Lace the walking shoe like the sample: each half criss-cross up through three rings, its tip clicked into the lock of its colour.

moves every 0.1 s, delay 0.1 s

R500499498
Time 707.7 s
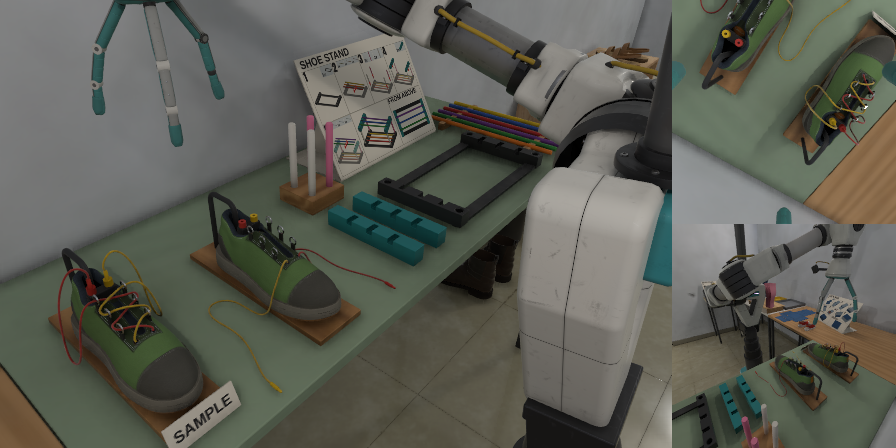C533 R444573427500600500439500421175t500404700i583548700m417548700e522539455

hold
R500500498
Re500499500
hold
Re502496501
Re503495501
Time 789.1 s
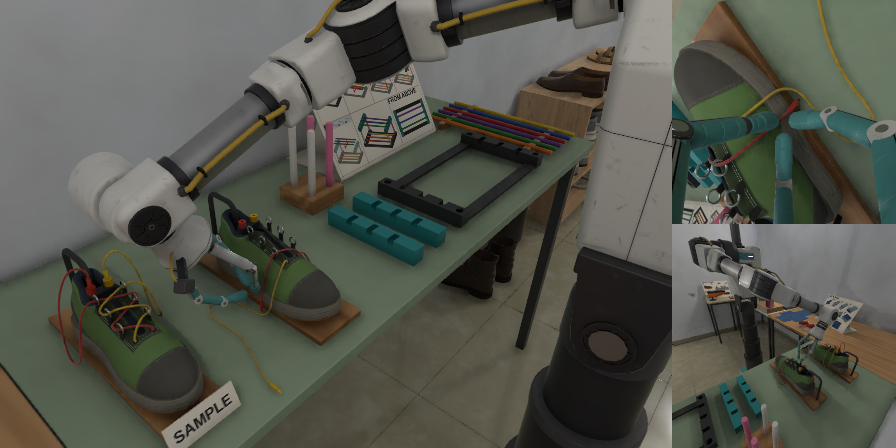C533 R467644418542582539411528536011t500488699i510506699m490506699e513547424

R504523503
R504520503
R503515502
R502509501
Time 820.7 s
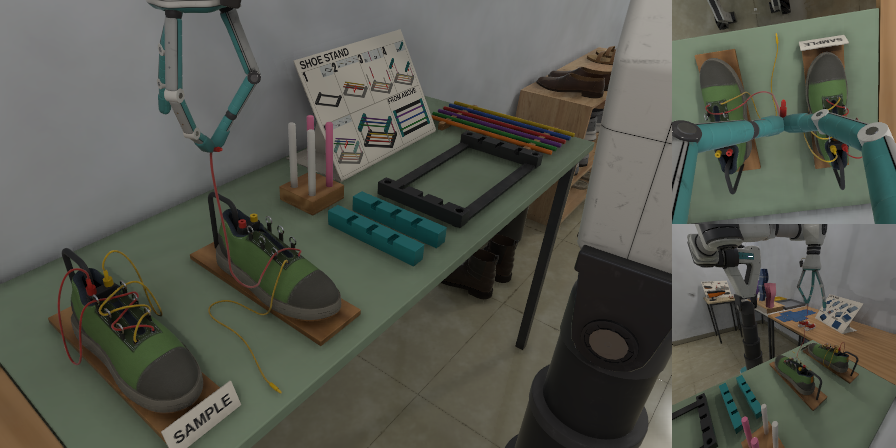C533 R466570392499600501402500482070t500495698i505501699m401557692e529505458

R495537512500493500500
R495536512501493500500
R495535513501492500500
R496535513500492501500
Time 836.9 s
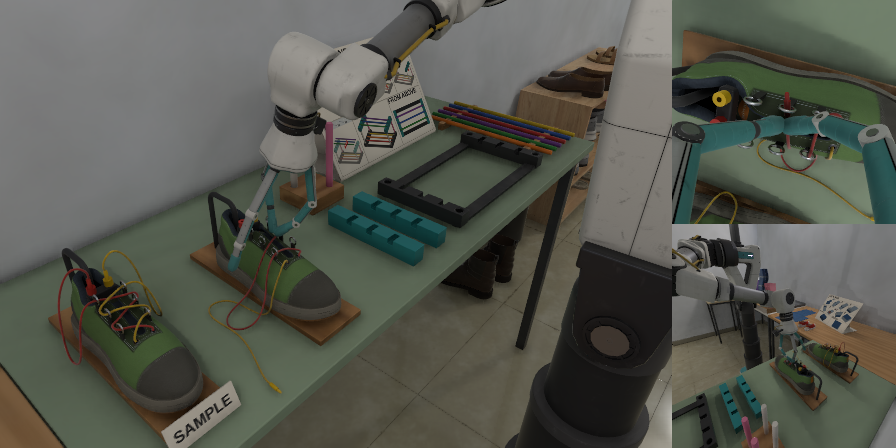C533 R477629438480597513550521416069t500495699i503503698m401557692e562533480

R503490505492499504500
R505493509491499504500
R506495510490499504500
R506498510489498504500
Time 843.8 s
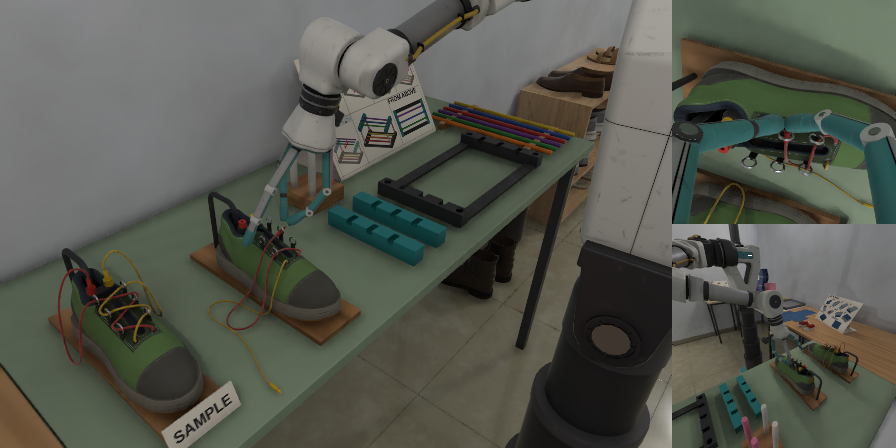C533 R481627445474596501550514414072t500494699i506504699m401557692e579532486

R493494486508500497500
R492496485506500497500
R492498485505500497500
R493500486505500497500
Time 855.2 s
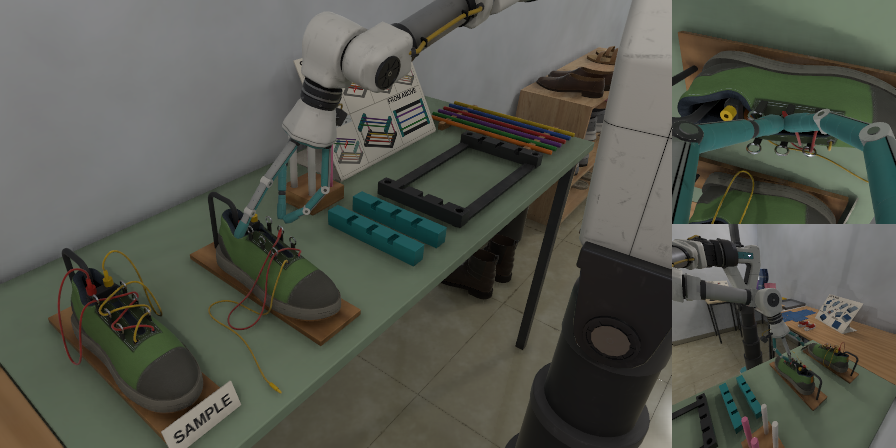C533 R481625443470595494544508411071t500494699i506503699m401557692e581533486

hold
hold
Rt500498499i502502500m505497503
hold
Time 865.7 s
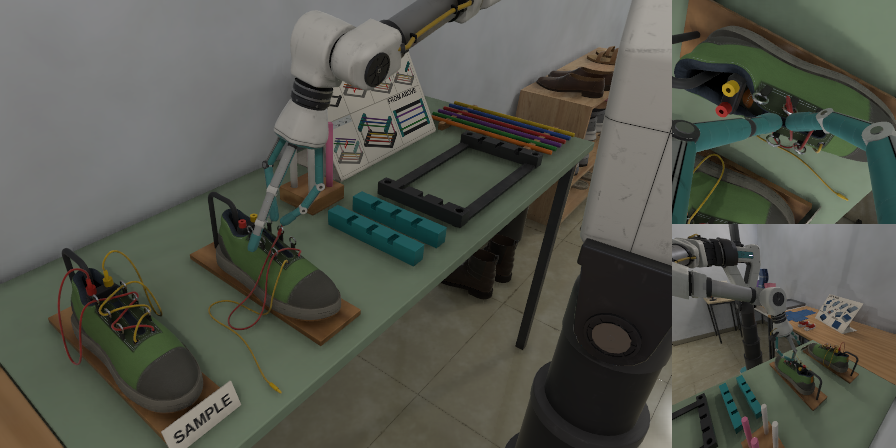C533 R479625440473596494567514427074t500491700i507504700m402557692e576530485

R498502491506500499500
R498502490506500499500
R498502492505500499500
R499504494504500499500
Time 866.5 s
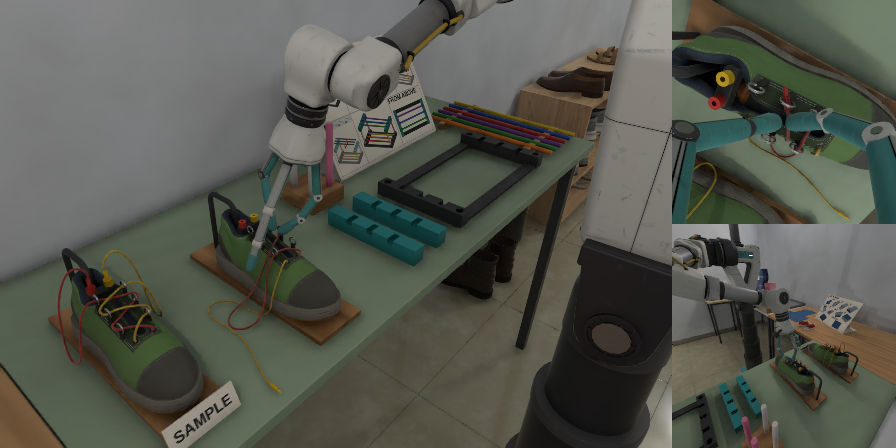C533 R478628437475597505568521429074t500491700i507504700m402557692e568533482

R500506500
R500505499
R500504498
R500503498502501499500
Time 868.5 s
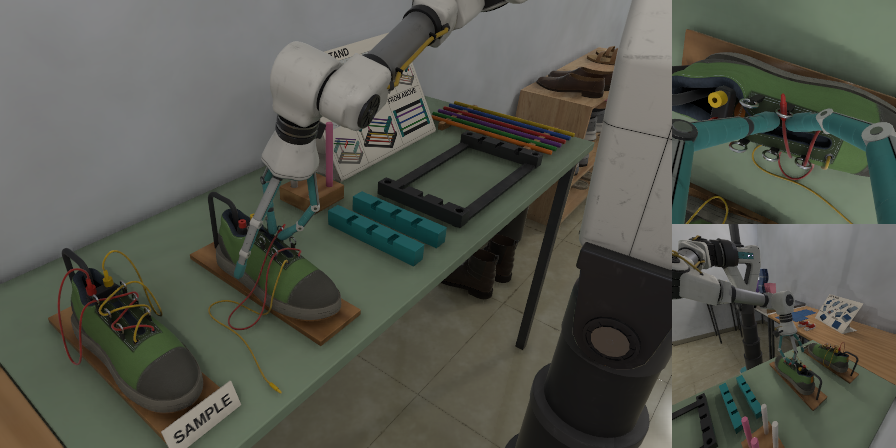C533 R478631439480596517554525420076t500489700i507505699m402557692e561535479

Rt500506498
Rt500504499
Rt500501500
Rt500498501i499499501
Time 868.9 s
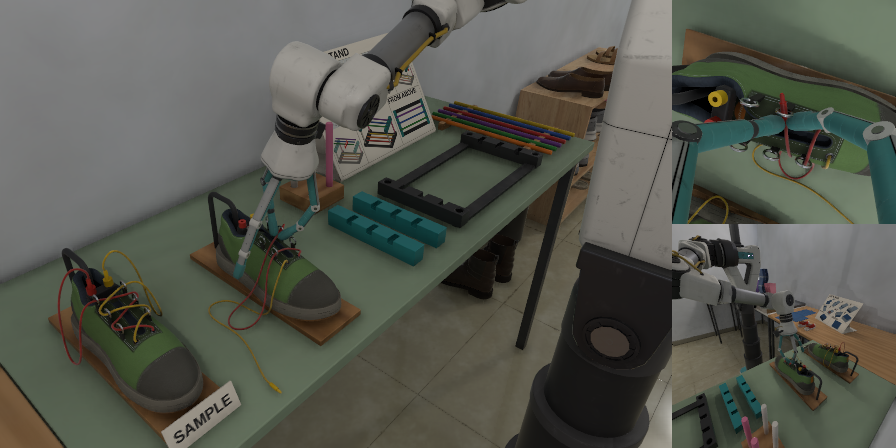C533 R478631439480596517554525420073t500494699i508505700m402557692e561535479

Rt500497501
Ri498498500
Rt500496501i498499499
Rt500495501i500500499
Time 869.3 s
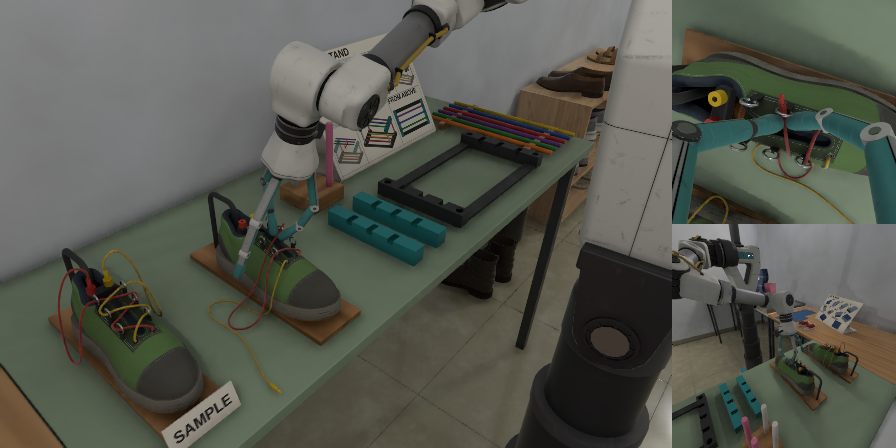C533 R478631438480596517554525420073t500492699i508504700m402557692e561535479

Rt500495501
Rt500496500
Rt500500499
Rt500504499
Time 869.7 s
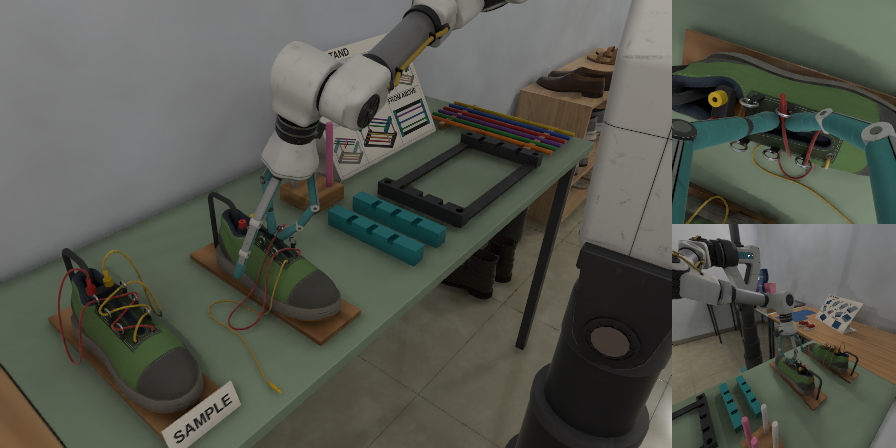C533 R478631439480596517554525420076t500488700i507504699m402557692e561535479

R500497498500501500500t500502500
R500494498t500502500
R500490498t500501500
R500488498
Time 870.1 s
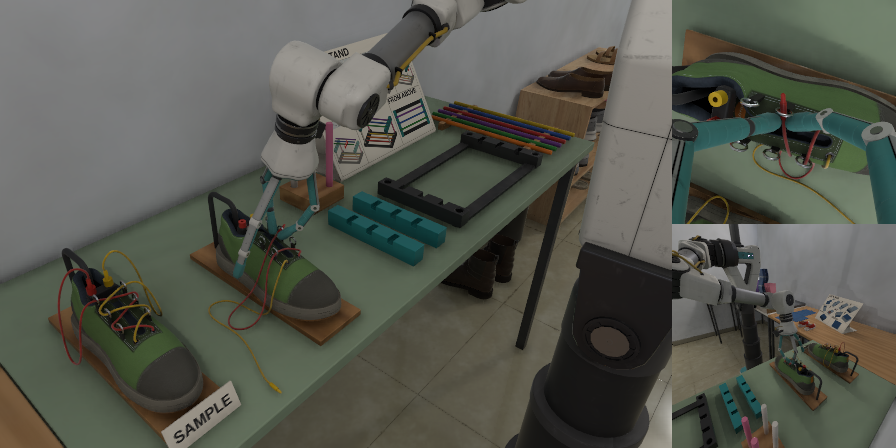C533 R478630438480596517554525419075t500490699i507504699m402557692e561535479

R501488500499500501500
R502489502497499503500
R504491506494499506500
R507493508493498507500
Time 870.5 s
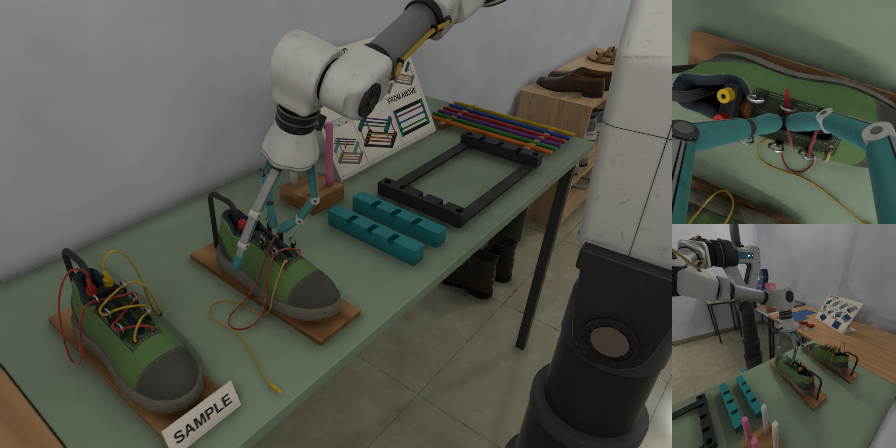C533 R478627438479596517553525419074t500491699i507504699m402557692e563533480

R508496509493498506500
R507498508494499505500
R506500506
R504501504
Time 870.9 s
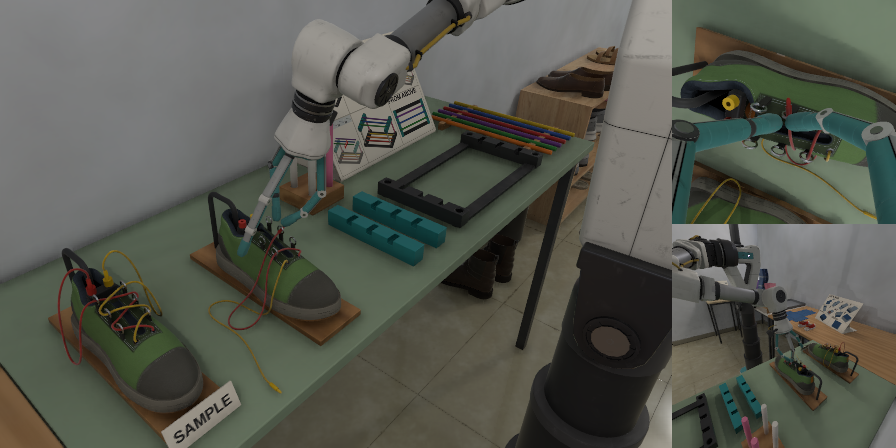C533 R479625441472596508553522418074t500491699i507504699m402557692e573533484

hold
hold
R500500499
hold
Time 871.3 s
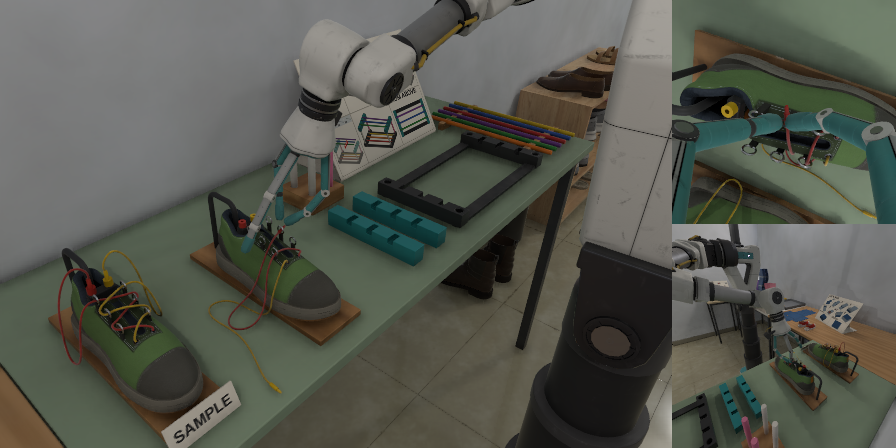C533 R480626443471595506553522418074t500491699i507504699m402557692e576534485

hold
hold
Rt500498500i502501500
hold
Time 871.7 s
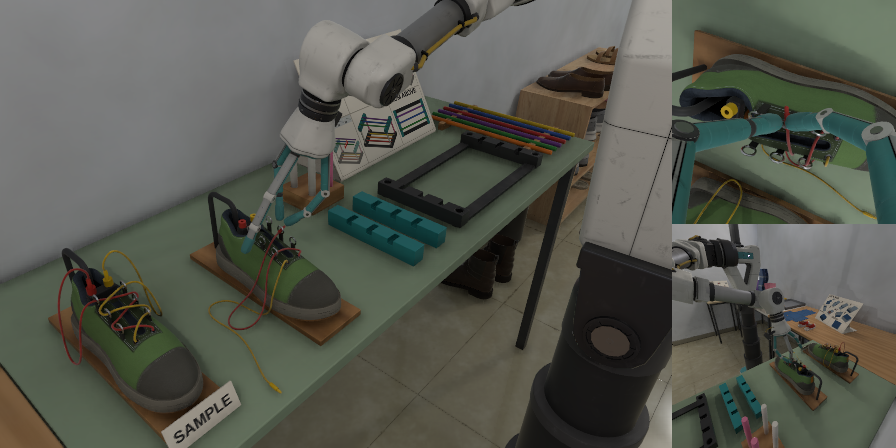C533 R480626443471595506553522418074t500491699i507504699m402557692e576534485

Rt500498500
Rt500497500i502501500
Ri502501500
Ri502501500
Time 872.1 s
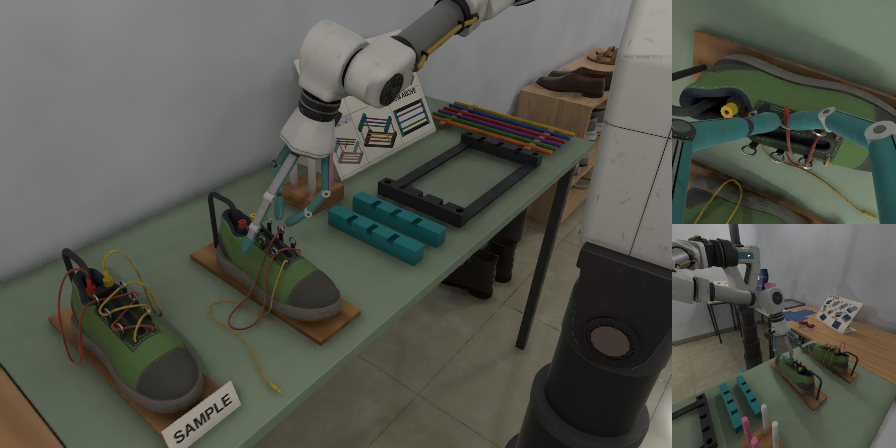C533 R480626443471595506553522418077t500489699i509505699m402557692e576534485

Ri501501500
hold
hold
hold
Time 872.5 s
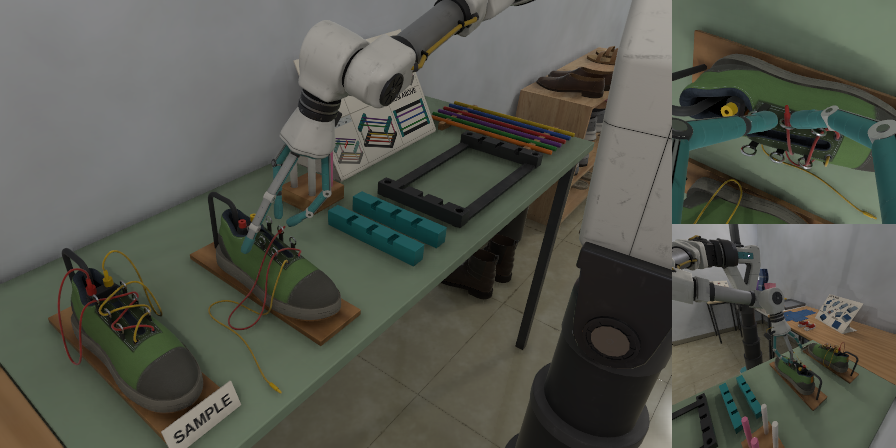C533 R480626443471595506553522418080t500487699i511506700m402557692e576534485

hold
hold
hold
hold
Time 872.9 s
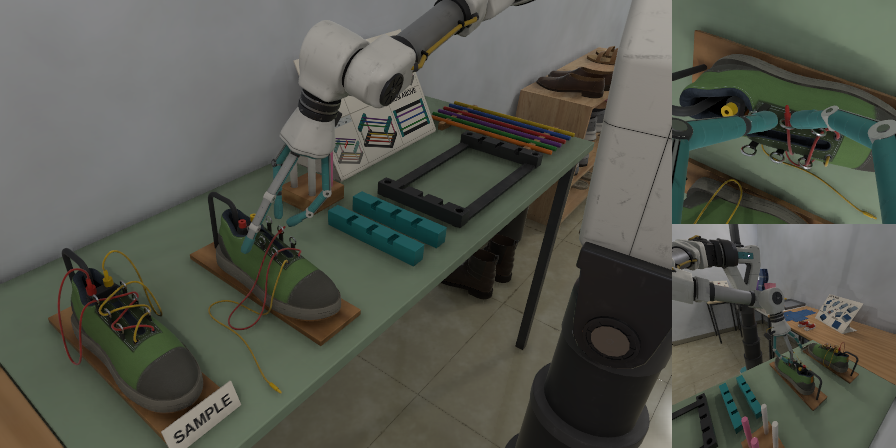C533 R480626443471595506553522418080t500487699i511507700m402557692e576534485

hold
hold
hold
hold
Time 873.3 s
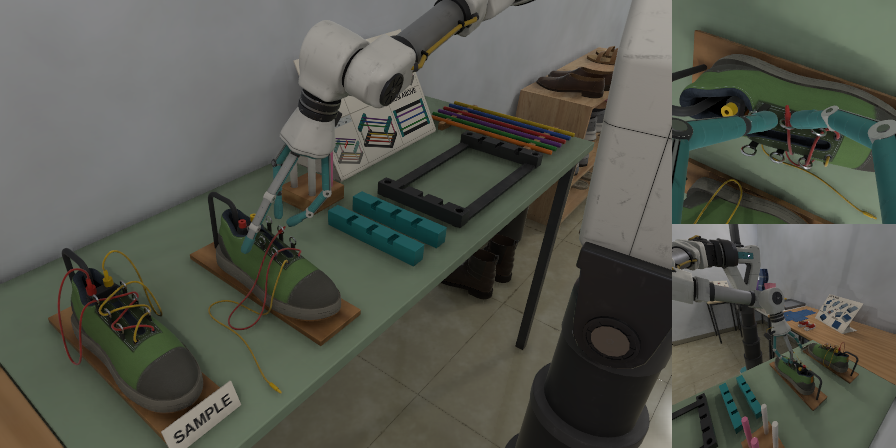C533 R480626443471595506553522418080t500487699i511507700m402557692e576534485

hold
hold
hold
R501500498500499500500
R501501499
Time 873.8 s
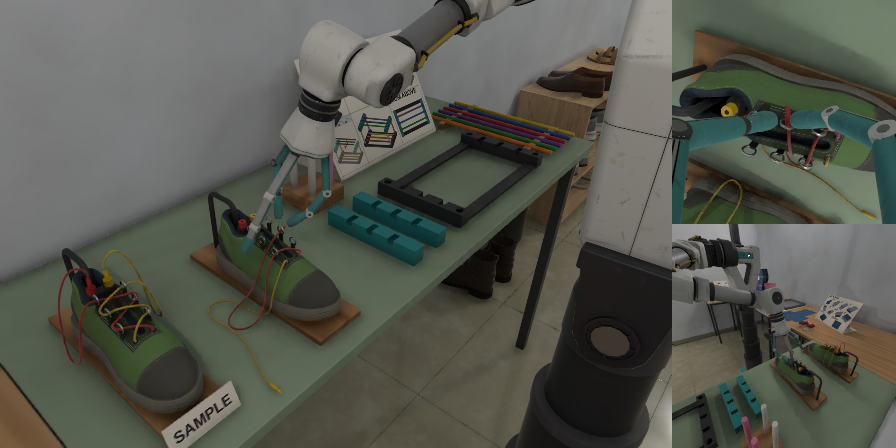C533 R480626443471595506553522418080t500487699i511507700m402557692e576534485

R501503500501498500500
R501505501501498500500
R501506501501498499500
R500506501501498499500
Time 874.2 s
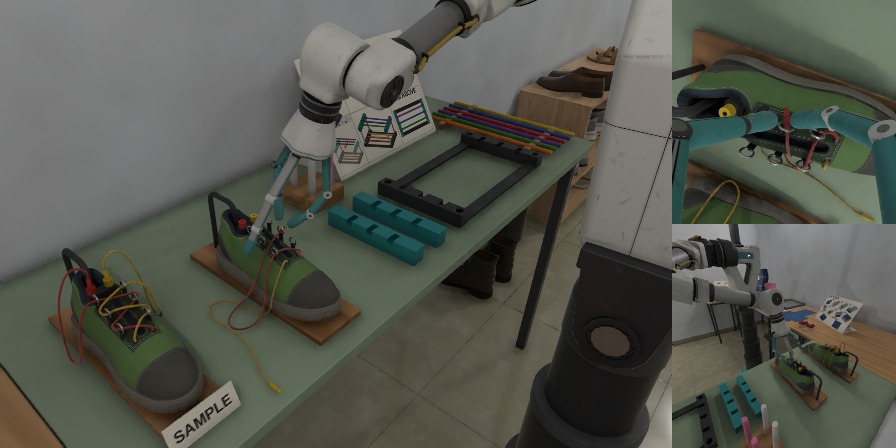C533 R480627443471595506554522419080t500487699i511507700m402557692e576534485

R499506500
R499506499501499500500
R499505499
R499504499
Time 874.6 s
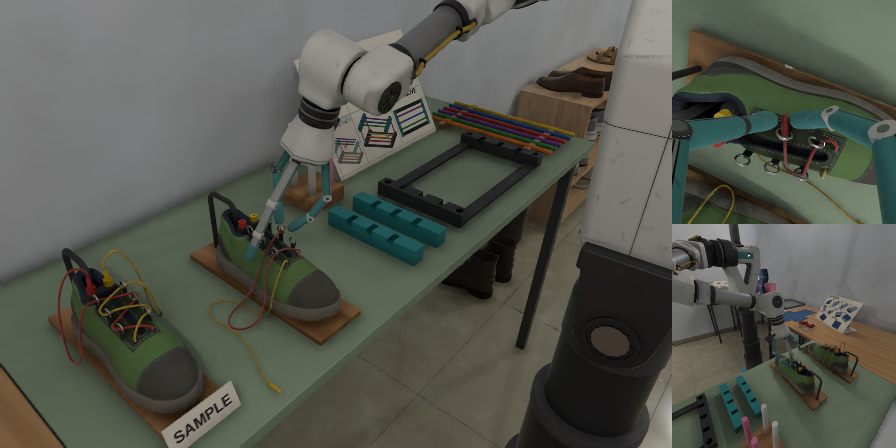C533 R480630444471596506556522420080t500487699i511507700m402557692e576535484

hold
hold
hold
Rt500501501i498499501
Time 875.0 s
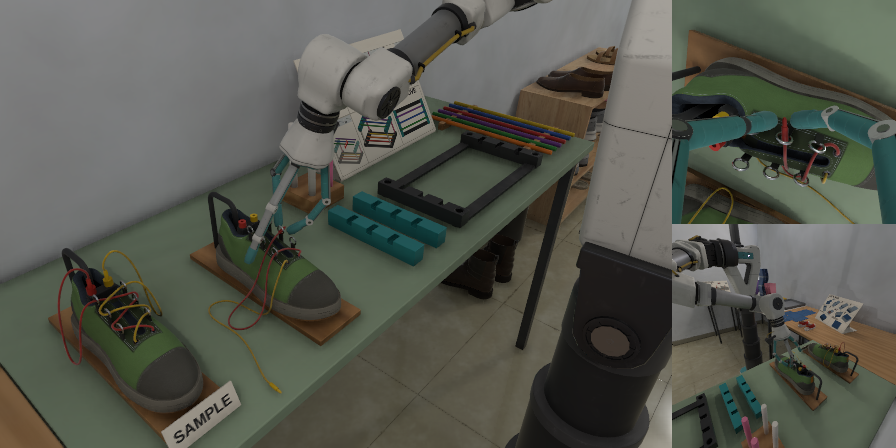C533 R480631444471596507556523420080t500487699i511507700m402557692e575536484

hold
Rt500502500i498499500
Rt500503499i497498499
Rt500503499
hold
Rt500501500
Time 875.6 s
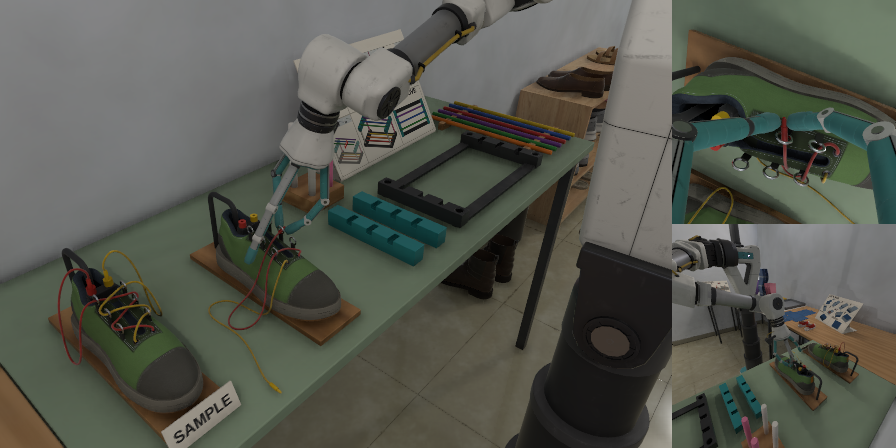C533 R480631444471596507556523420075t500490699i508505700m402557692e575536484

hold
hold
hold
hold
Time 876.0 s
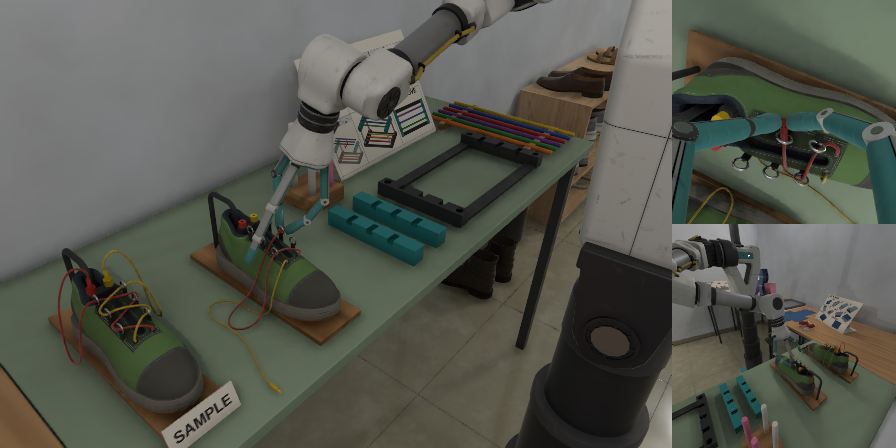C533 R480631444471596507556523420075t500491699i508504700m402557692e575536484

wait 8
Rt500502501i498499500
hold
Rt500502500
Rt500504499i498498500
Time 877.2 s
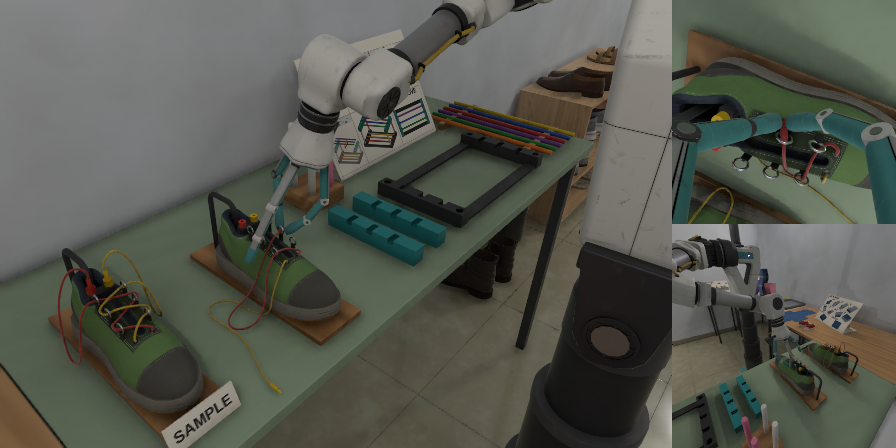C533 R480631444471596507556523420074t500491700i507505700m402557692e575536484

Ri498497499
Ri498496499
hold
Rt500502499
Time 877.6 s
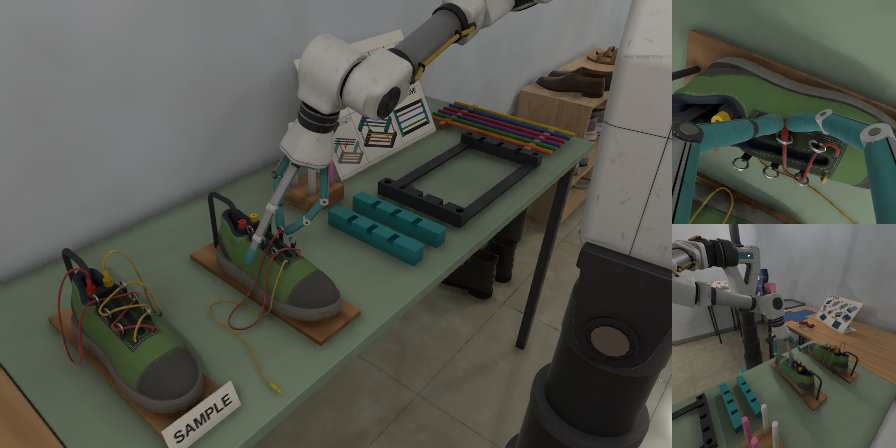C533 R480631444471596507556523420073t500493700i507505700m402557692e575536484

Rt500501499
hold
hold
hold
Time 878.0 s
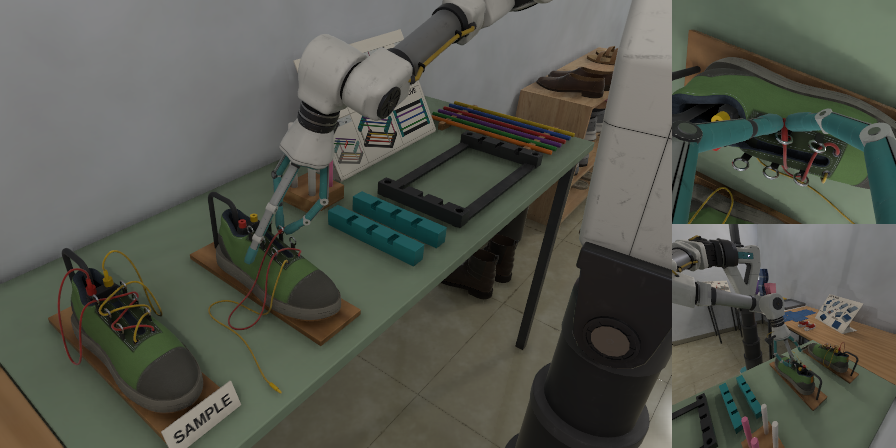C533 R480631444471596507556523420073t500492700i507504700m402557692e575536484

R500499500
R501499501
R502498504
R503498505
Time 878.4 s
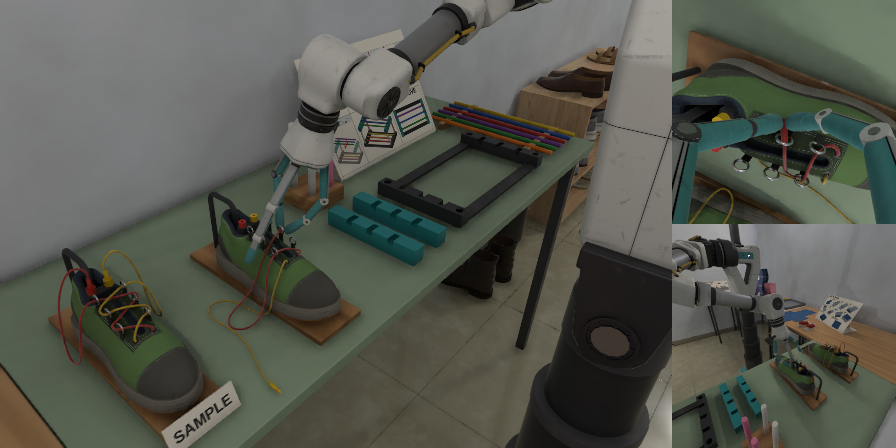C533 R480631444471596507556523420073t500492700i507504700m402557692e575536484

R504497507497501500500
R505496509494502499500
R508494513490505498500
R511492516488507497500
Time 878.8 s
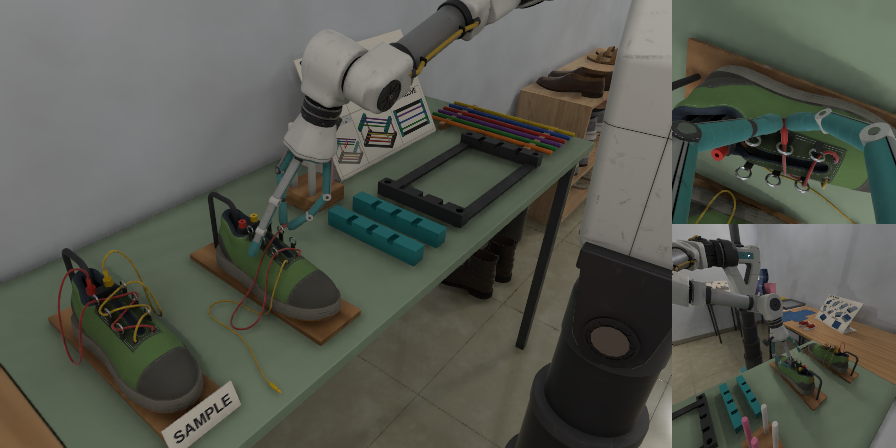C533 R482630447472596503555519419073t500492700i507504700m402557692e578535485

R515489517488511496500
R517487517490514496500
R519487516491516495500
R520489515492516494500e520489504
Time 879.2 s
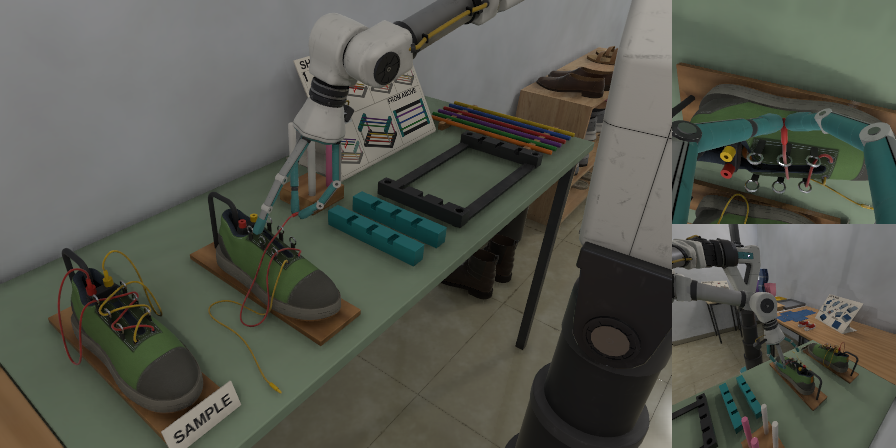C533 R486628452475597494546507412073t500492700i507504700m402557692e586532487

R523494512494517493500
R526498510497517493500
R529502507499518493500
R530502506499518493500
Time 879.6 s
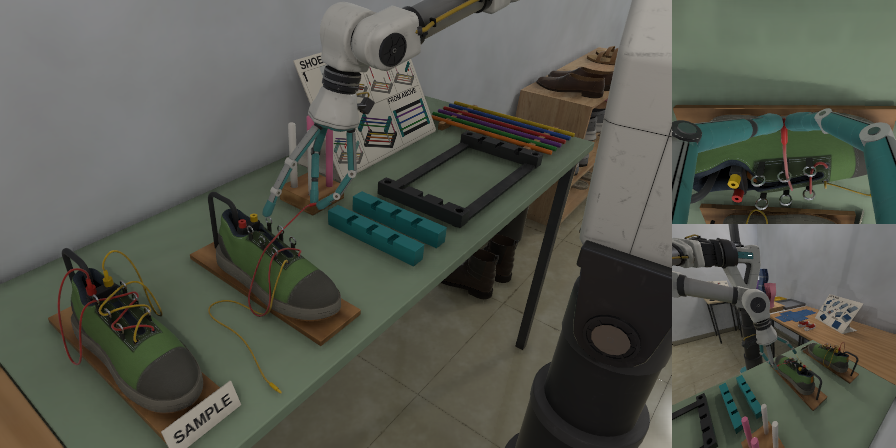C533 R495626457481598492526497403073t500492700i507504700m402557692e592529488

R530503505499518493500
R529504505500518492500
R528508503500517493500
R526514500501517493500
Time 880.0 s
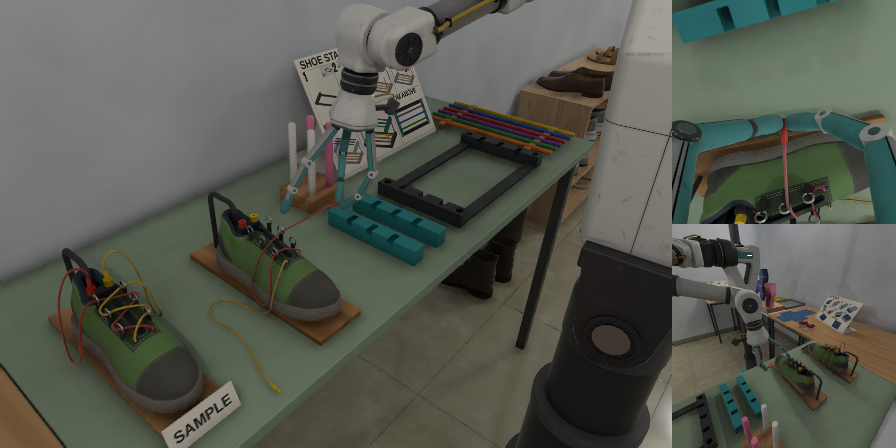C533 R506627459487599494504495400073t500492700i507504700m402557692e598529489

R523523496501516494500
R521530493502515494500e502513498
R518534492502514495500
R516536491502512496500
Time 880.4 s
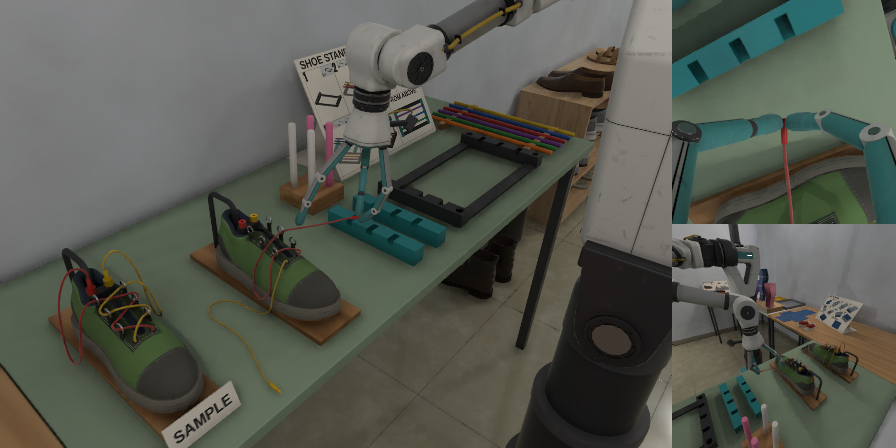C533 R514636458494600497485496401073t500492700i507504700m402557692e600532488

R513538492502509496500
R509537493501506497500e493517497
R506532495501504497500
R505526496
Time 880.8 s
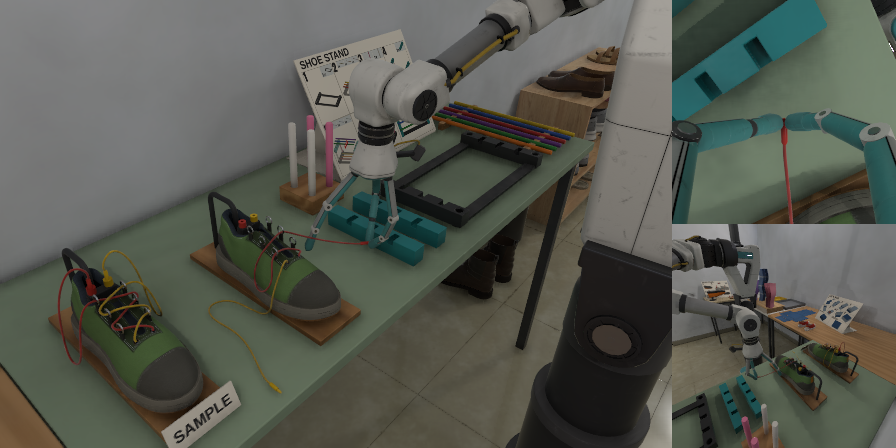C533 R518647457498600499476499403073t500492700i507504700m402557692e598538487

R503519497
R502515498
R502510499
R501507499
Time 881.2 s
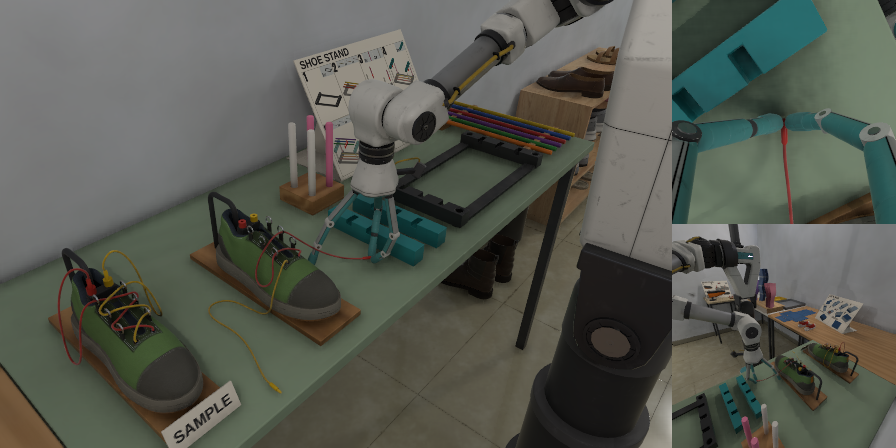C533 R519655456499600499474499404073t500492700i507504700m402557692e596542486

hold
hold
hold
hold
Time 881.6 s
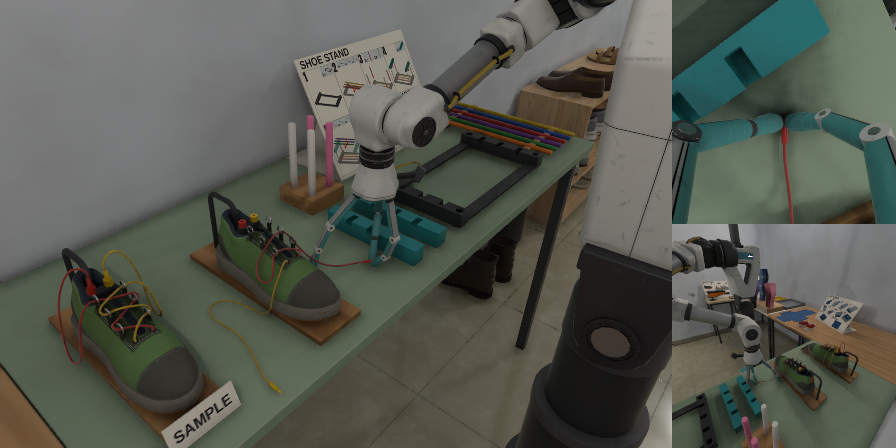C533 R520657456499600499474499404073t500492700i507504700m402557692e596543486

hold
hold
Rt500499500i502501500
hold
Rt500499500
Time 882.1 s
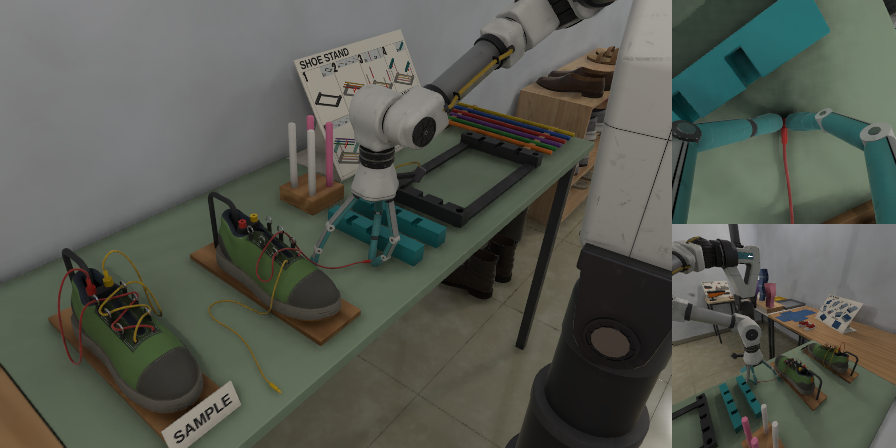C533 R519657456499600499474499404074t500491700i508504700m402557692e596543486

Rt500499500i502501500
hold
Rt500499500
Rt500499500i501501500
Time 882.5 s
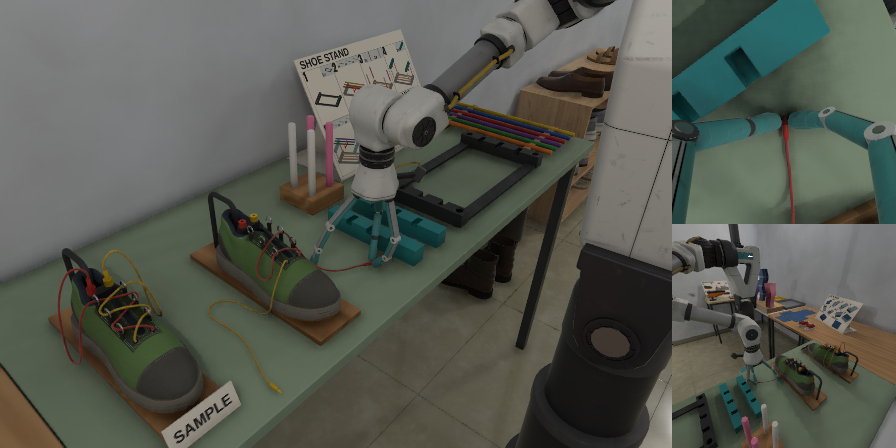C533 R519657456499600499474499404077t500490700i510506700m402557692e596543486

Ri501501500
Rt500499500
Rt500499500i502501500
hold
Rt500499500
Ri501501500
Rt500499500
Rt500499500
Rt500497500i500500499
R498499498
R496499497500499500500
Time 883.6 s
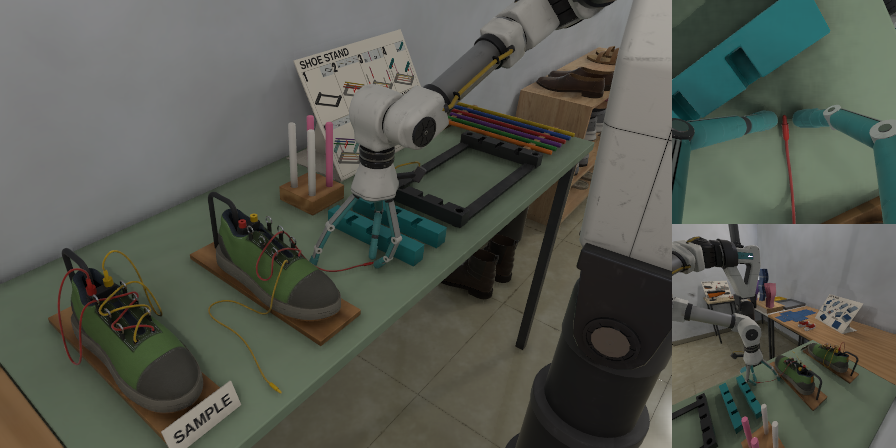C533 R519657456499600499474499404082t500486700i513508700m402557692e596543486

R495499497501498500500
R494499497501497500500
R494499497501496500500
R494499496500496500500
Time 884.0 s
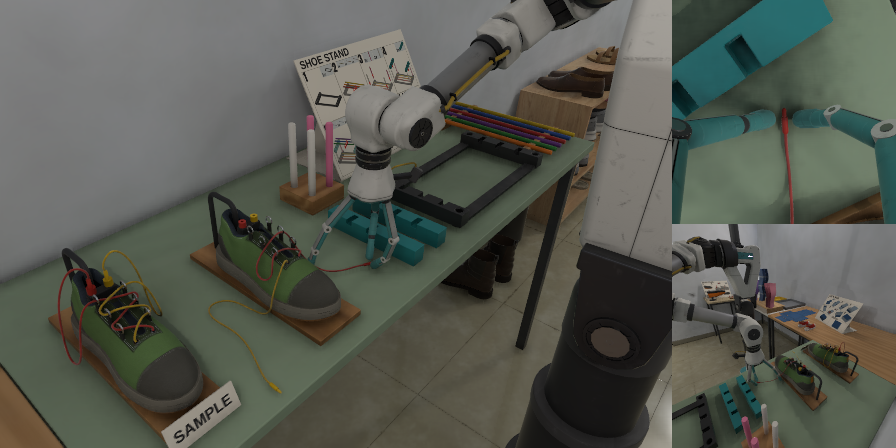C533 R518657455499600500476500403083t500485700i513508699m402557692e594543486

R494498496500497499500
R494498496500497499500
hold
R499500498
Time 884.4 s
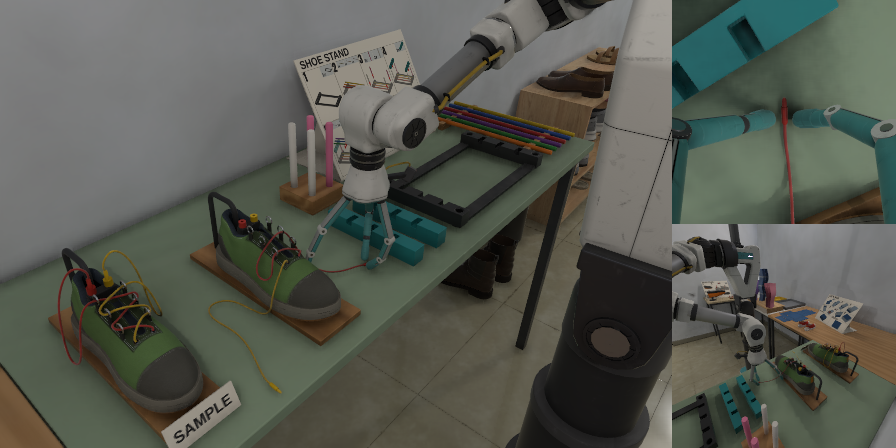C533 R516657455500600500480500402083t500485700i513508699m402557692e591543485

hold
R501501499
R501501499m499500500
R500502499
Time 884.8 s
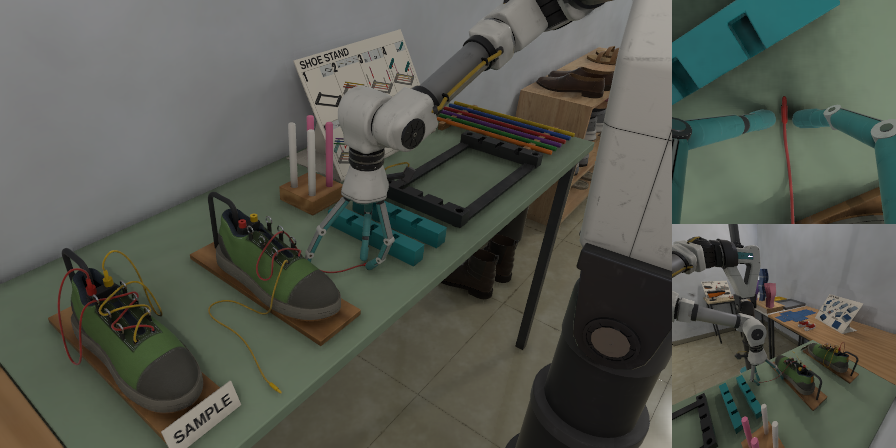C533 R515657455500600500480500402083t500485700i513508699m401557692e591543485

R500498499
hold
Rt500499499m502499500
Rm502499500
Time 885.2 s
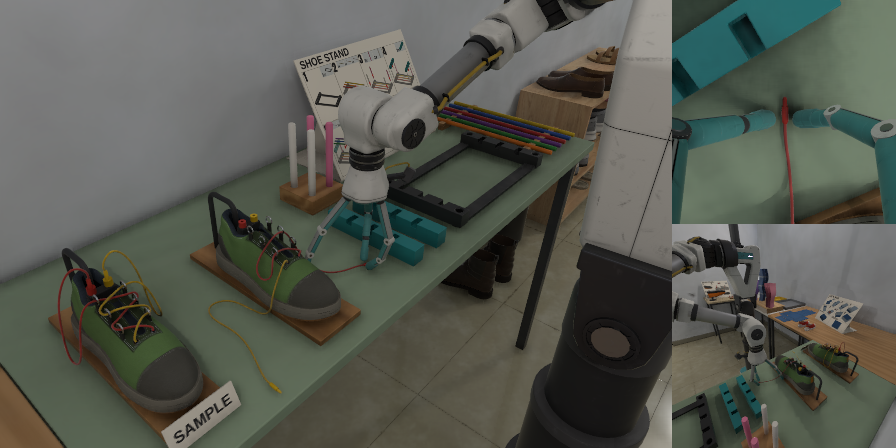C533 R515657455500600500480500402084t500485700i513508699m401557692e591543485

R500499498m501500500
hold
Rm505497503
hold
Rt500501501
